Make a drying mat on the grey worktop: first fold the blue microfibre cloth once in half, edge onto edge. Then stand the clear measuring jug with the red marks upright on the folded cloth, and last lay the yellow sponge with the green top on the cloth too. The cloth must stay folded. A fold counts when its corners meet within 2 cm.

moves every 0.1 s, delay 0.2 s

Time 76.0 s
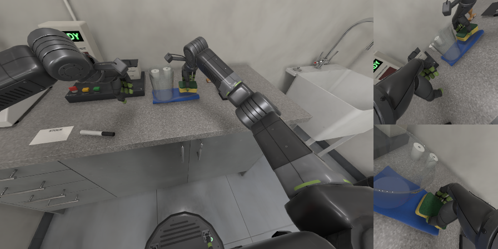C548 R500590400500600500483500599050t516510625i521575626m504574625r487571622l472570610e554565318 L445570347502599514491514401037t515480624i521427625m504427625r488426622l472425609e382543267

R502511499t499504500i500499500m500501500r500499500l500502500
R501505499t499500499i500505500m500506500r500507501l500509501
Rt499496500i500511500m500512500r500516500l500516500
Rt500496500i500512500m500512500r500516499l501517499
Rt500497500i500510500m500509500r500513499l501509499
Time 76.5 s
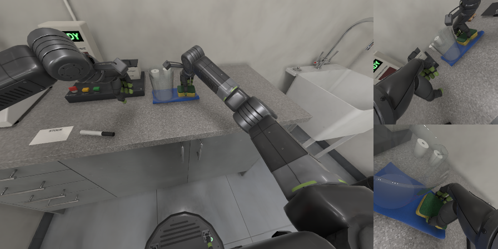C548 R499596399500600500483500599056t515508624i521579626m504579625r487576623l472577610e554568318 L445570347502599514491514401037t515480624i521427625m504427625r488426622l472425609e382543267

Ri500504500m500504500r500505499
Rl500502499
Rr500499500
hold
Ri500499500
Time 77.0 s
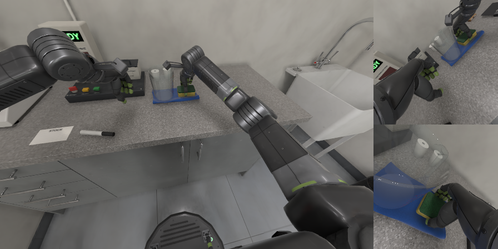C548 R499596399500600500483500599070t515504624i521590626m504589625r487590621l473589609e554568318 L445570347502599514491514401037t515480624i521427625m504427625r488426622l472425609e382543267

hold
hold
hold
R501499499
R502499500
R503499500
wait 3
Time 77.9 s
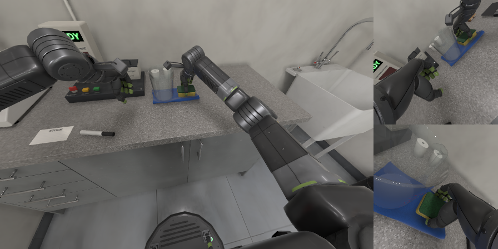C548 R500596400500600500483500599070t515504624i521589626m504589625r487590621l473588609e554568318 L445570347502599514491514401037t515480624i521427625m504427625r488426622l472425609e382543267

R501489499t500499500i500502500m500501500r500502500l499505499
R503477498
R508466495m500501500
R515465489t500499500
R526471477e531496500
R535478467e545504496
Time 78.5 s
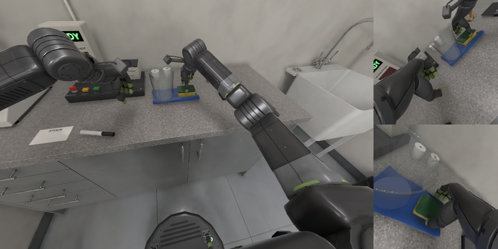C548 R502587399500600500483500599072t515504624i521591626m504590625r487591621l472593608e557564318 L445570347502599514491514401037t515480624i521427625m504427625r488426622l472425609e382543267

R543483460e551508492
R543484460e548508488
R544485459500499500500e548507485
R543486459501497500500e548506482
R542486460501496501500
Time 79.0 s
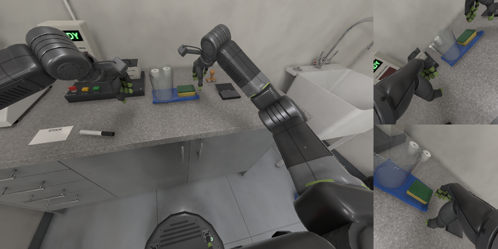C549 R519576382500600501483499599073t515503624i521591626m504590625r487592621l472593608e580567314 L445570347502599514491514401037t515480624i521427625m504427625r488426622l472425609e381543267

R541486462501495501500
R534488469501496501500
R524492478500497500500
R512495488
hold
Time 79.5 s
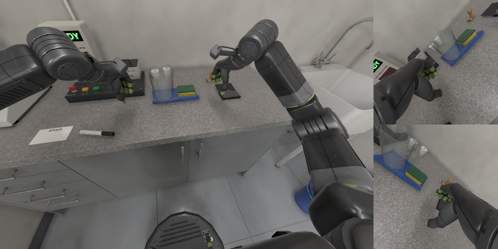C548 R538570365498600505477495597073t515503624i521591626m504590625r487592621l472593608e599568304 L445570347502599514491514401037t515480624i521427625m504427625r488426622l472425609e381543267

hold
hold
R500499498
hold
hold
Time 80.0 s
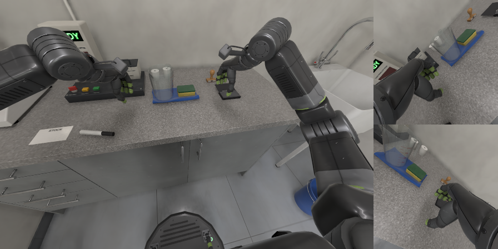C549 R540570363499600504476496597073t515503624i521591626m504590625r487592621l472593608e601568303 L445570347502599514491514401037t515480624i521427625m504427625r488426622l472425609e381543267

hold
hold
hold
hold
hold
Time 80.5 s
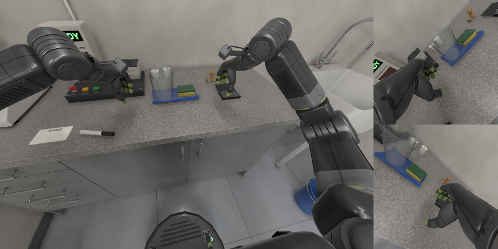C548 R540570363499600504476496597073t515503624i521591626m504590625r487592621l472593608e601568303 L445570347502599514491514401037t515480624i521427625m504427625r488426622l472425609e381543267

hold
hold
hold
hold
hold
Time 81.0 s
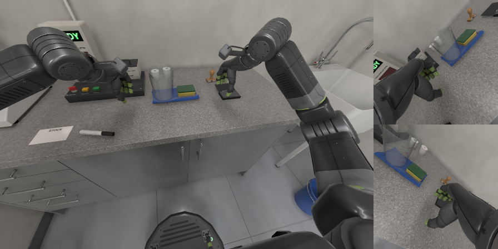C548 R540570363499600504476496597073t515503624i521591626m504590625r487592621l472593608e601568303 L445570347502599514491514401037t515480624i521427625m504427625r488426622l472425609e381543267

done
